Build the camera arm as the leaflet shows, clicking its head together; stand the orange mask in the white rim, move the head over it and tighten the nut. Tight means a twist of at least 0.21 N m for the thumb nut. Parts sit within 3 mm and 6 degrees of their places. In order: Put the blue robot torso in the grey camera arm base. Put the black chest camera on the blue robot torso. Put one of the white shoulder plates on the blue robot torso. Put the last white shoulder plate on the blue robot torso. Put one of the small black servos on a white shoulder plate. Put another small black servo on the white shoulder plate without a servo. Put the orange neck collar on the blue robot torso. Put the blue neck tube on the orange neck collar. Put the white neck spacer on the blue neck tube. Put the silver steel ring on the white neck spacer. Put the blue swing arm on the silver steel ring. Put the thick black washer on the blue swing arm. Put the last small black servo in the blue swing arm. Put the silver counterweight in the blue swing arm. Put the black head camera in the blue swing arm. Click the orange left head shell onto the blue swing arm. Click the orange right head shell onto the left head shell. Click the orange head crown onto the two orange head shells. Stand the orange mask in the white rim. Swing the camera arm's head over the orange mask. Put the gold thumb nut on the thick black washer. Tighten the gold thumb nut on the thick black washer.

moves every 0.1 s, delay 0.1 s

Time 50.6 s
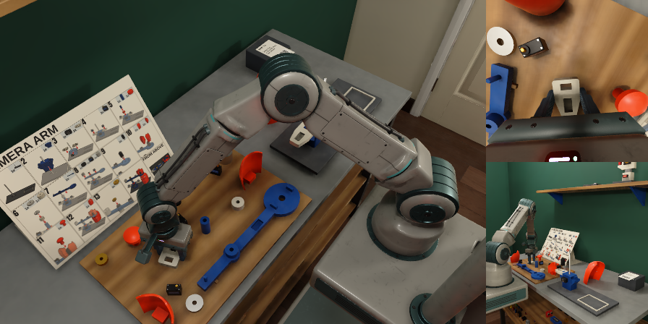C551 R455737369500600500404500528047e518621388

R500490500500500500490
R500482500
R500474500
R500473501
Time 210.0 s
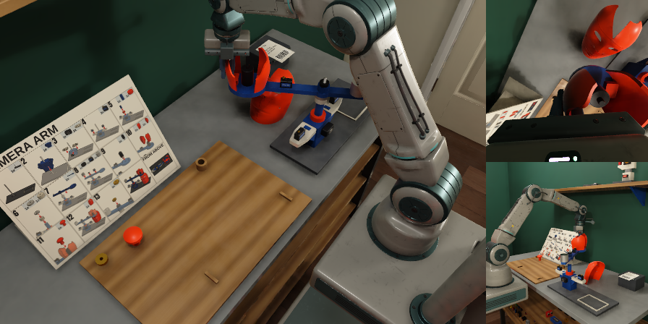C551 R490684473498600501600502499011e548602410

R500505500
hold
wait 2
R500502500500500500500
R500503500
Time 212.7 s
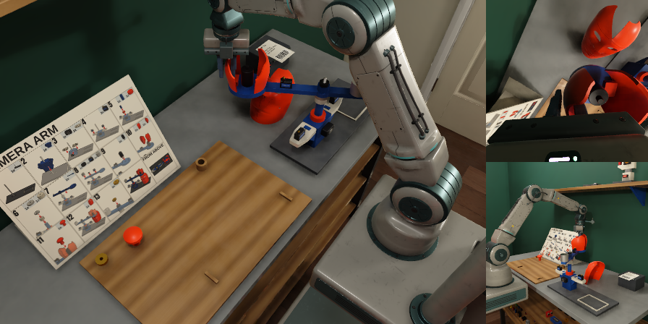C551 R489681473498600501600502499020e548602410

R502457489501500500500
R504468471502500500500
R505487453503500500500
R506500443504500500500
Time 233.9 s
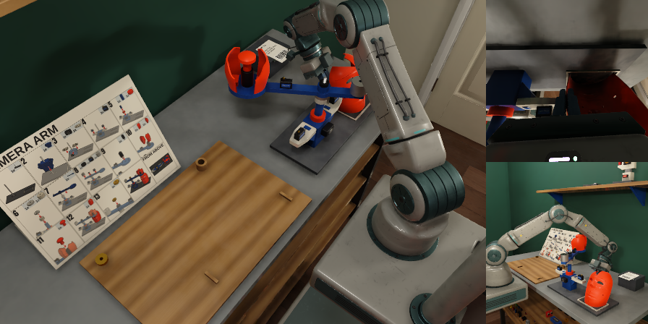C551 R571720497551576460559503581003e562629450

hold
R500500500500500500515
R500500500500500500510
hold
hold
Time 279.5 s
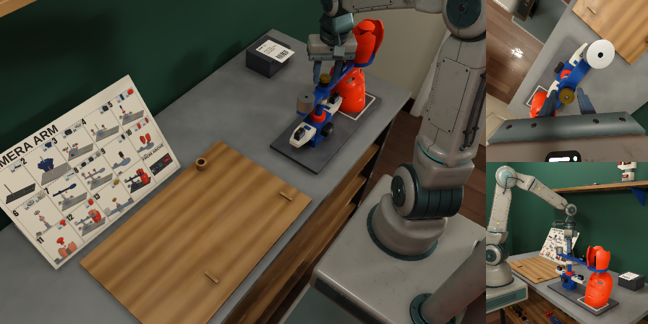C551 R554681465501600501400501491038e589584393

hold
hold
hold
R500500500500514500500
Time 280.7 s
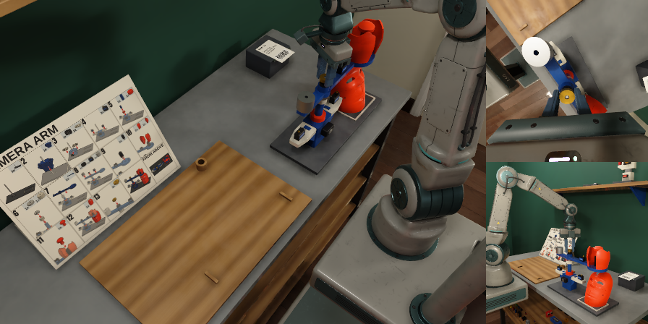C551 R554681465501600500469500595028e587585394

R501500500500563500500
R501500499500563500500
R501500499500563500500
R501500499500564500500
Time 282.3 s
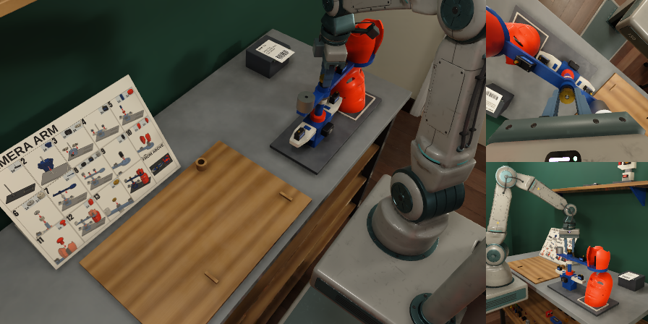C551 R554682465500600501490501400028e586584392

R499500499500563501500
R499500499500550501500
R499500499500526500500
R499500500500508500500
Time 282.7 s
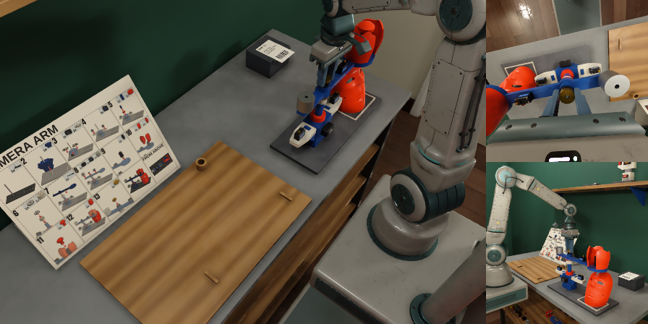C551 R554682465500600502424501435028e586584392

hold
hold
R499500500500500500515
R499500500500500500510
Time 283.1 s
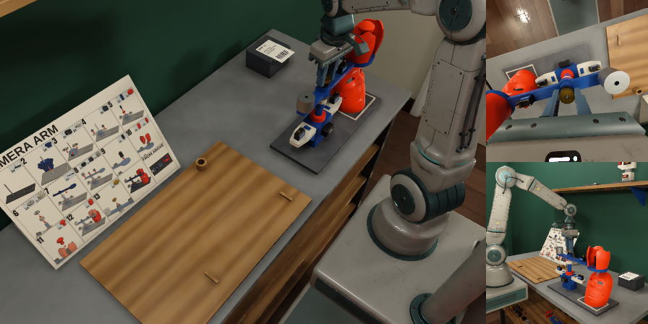C551 R554682465500600501422501437031e585584392

hold
hold
R501500500500487500500
R501500500500464500500
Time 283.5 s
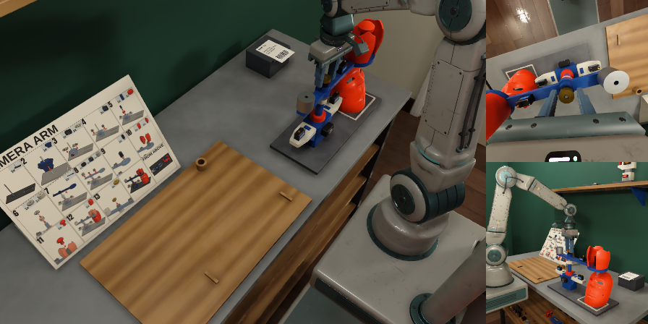C551 R554682465500600501423501436038e585584392

R500499500500446500500
R500499500500440500500
R500500500500439500500
R500500500500439500500
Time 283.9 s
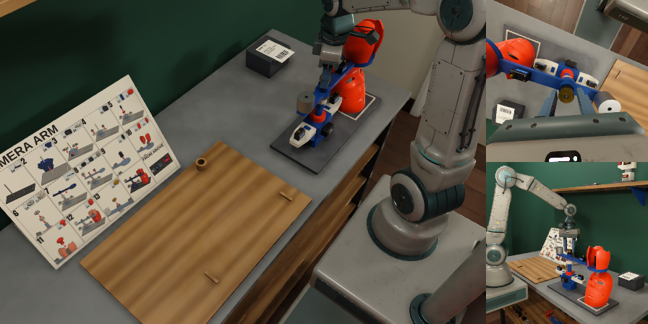C551 R554682465500600501485501401038e586584392

R500500500500439500500
R501500500500439500500
R500500500500439500500
R500500500500439500500
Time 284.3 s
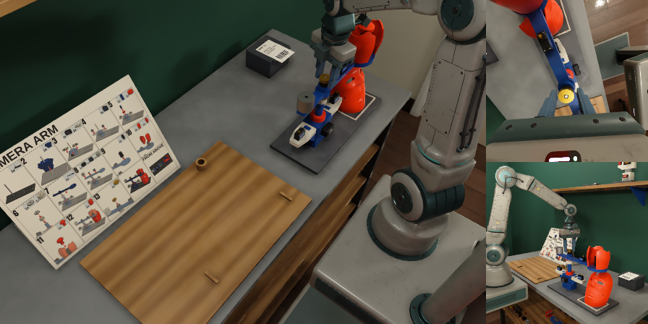C551 R554682465499600501565501424038e586584392

R500500501500439500500
R500500500500439500500
R499500500500439500500
R500500500500439500500
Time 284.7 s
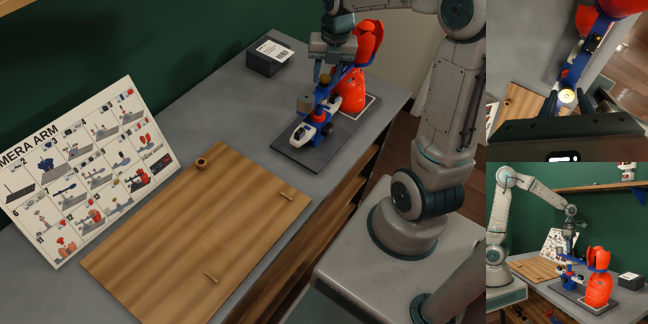C551 R554682465499600500600501499038e586584393

R500500500500438499500
R500500500500438500500
R500500500500439500500
R500500500500439500500
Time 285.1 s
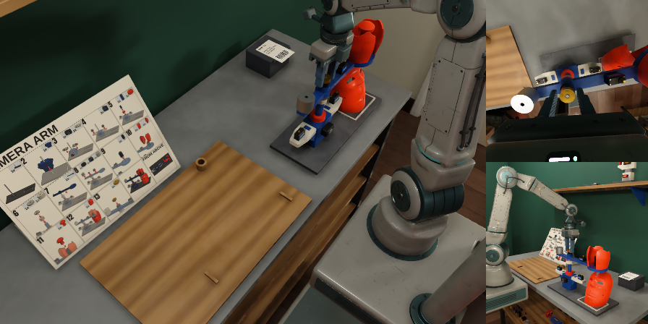C551 R554682465500600499566501575038e587585393

R500500500501439500500e504500501
R500500500501439500500
R501500500500439500500
R499500499500439500500
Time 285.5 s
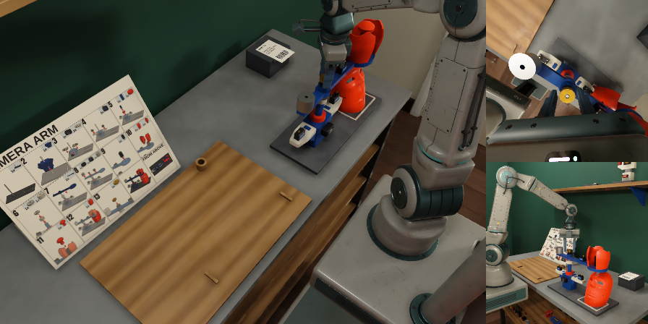C551 R554682465501600500486500599038e588585394

R500500500500452500500
R500500500500475500500
R500500500500492500462
R500500500
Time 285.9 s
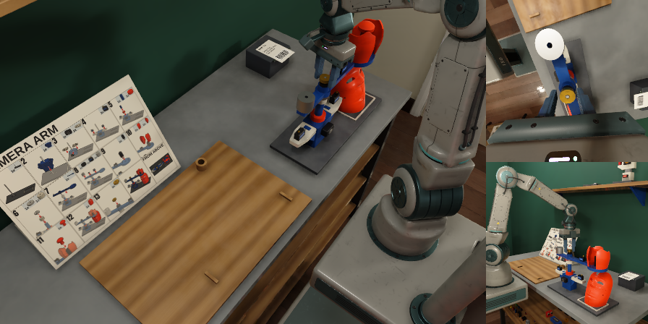C551 R554682465501600500437501577038e588585394

hold
hold
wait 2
R501499500500501500514
R501499500500501500510
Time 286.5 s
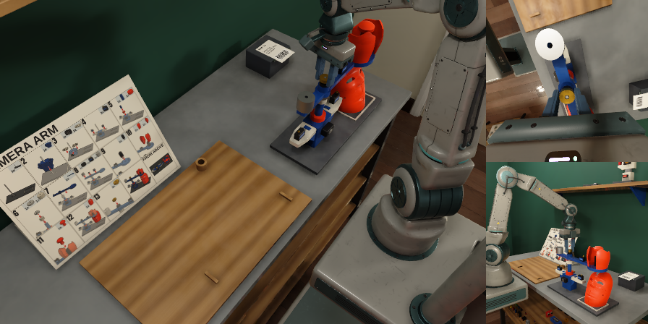C551 R554682465501600500436501577031e588585394

R500500500
hold
hold
hold
R501490501
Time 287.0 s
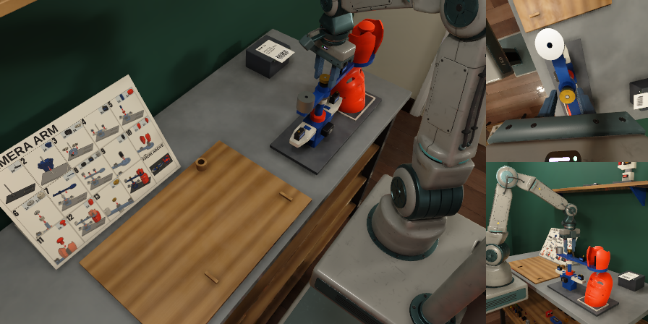C551 R554682465501600500437501578038e588585394

R503480504500499500500
R512474515500498500500
R521474527500496500518
R528475537500495500500
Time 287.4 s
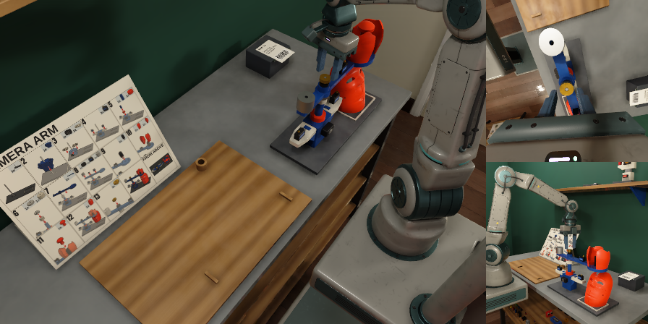C551 R556675467501600500436501577038e589584393

R531476540500494501500
R532477540500494501500
R533478541500494500500
R532478541500494500500
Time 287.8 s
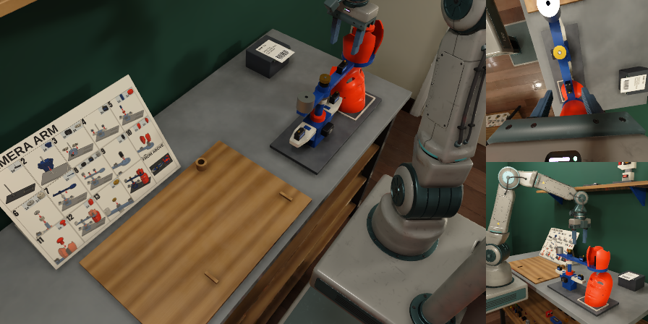C551 R568665482500600500430500571056e591586400

R532478541500494500500
R531480539500495500500e512513531
R528485535501495500500
R518497524
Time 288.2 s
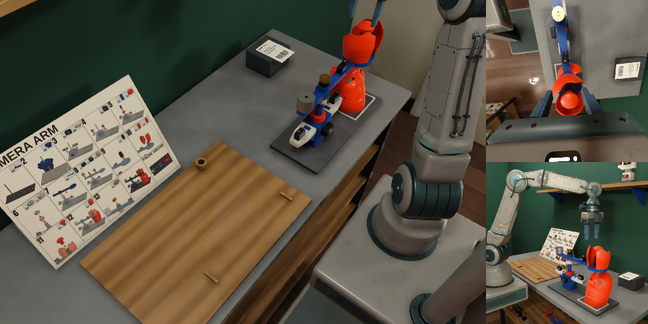C551 R581656498500600500424500565056e594590412

R509509512500498500500
R502510503
hold
hold
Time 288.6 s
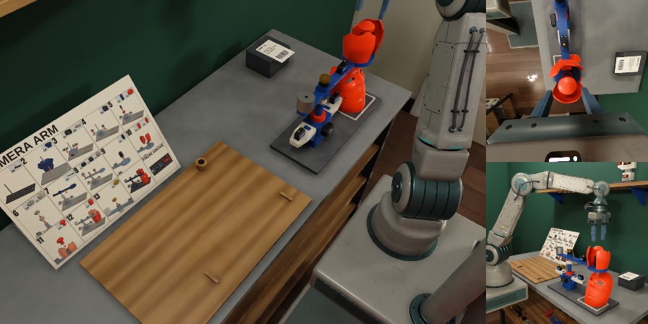C551 R587657505500600499422500563056e596593418

R499500500
hold
hold
R500509501
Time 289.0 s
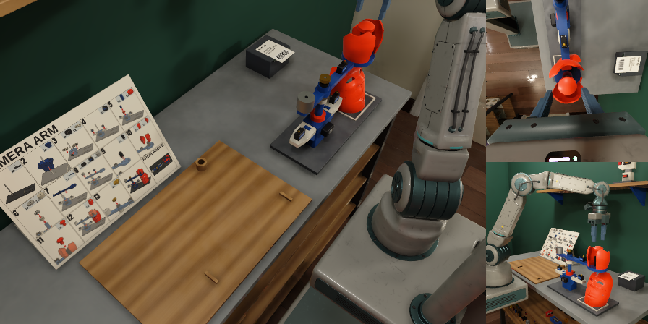C551 R586657505500600500422500563056e596593418

R500517502
R500522502
R500521501
R500519500
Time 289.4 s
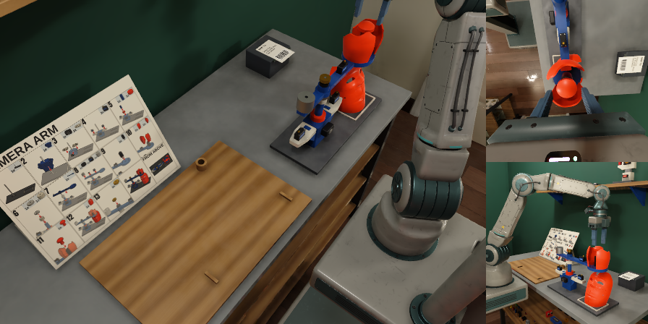C551 R586663506500600500422500563056e597594419

R500517500
R500510500
hold
R500500500501500500500
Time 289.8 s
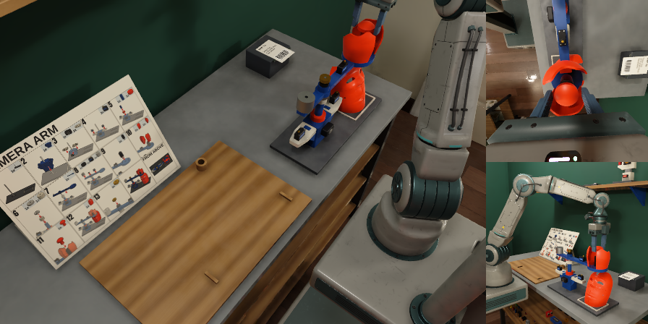C551 R586670506500600500422500563056e597595420

R500500499501500500497
hold
R500499500500500500497
hold
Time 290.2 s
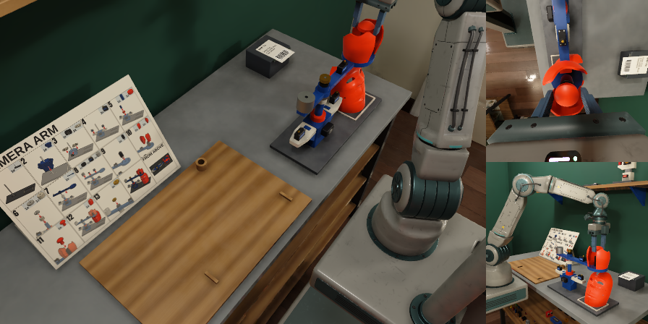C551 R586670505500600501422500563053e597594420

R500500500500500500497
hold
R500500500500500500497
hold
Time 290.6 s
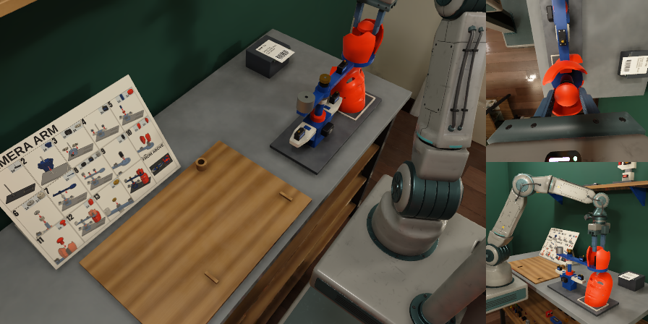C551 R586670505500600501422500563047e597594420

R500500500500500500497
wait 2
R501500499500501500500
R501500499500501500497
R501500499
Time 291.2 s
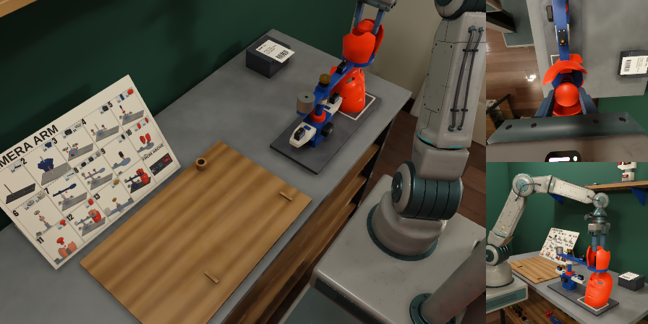C551 R587670505500600501422500563045e597594420

hold
hold
R501500499499501500500
hold
hold
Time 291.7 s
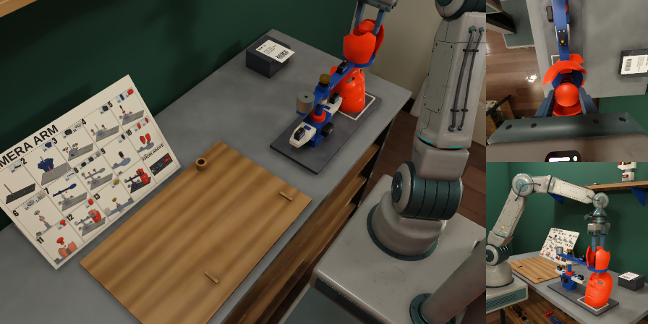C551 R587670505500600500423500564045e597594419

hold
hold
R500500500500500500510
hold
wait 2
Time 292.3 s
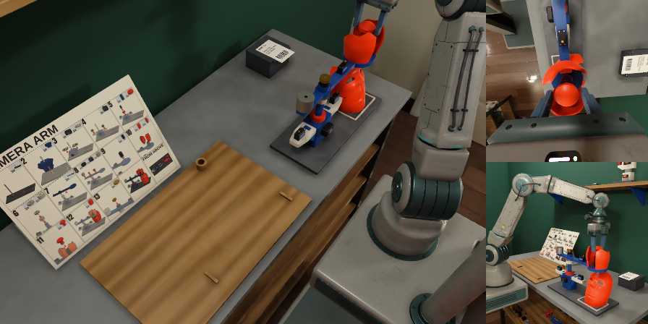C551 R587670505500600500423500564055e597594420

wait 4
R500490500
R499480498
R492474489500501500500
R483476479500503500500
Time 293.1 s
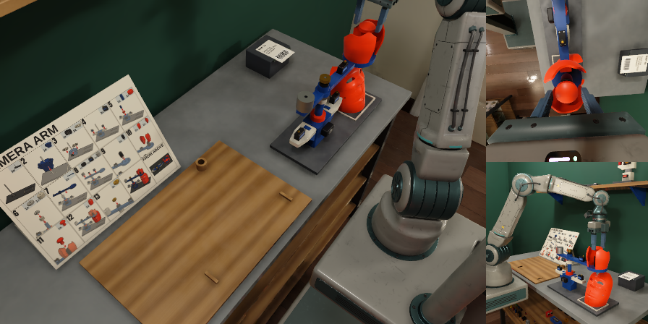C551 R587666505500600500423500564055e597594419

R473488467500504500500
R467500459500505499484
R464508455500506499500
R464508455500506500500
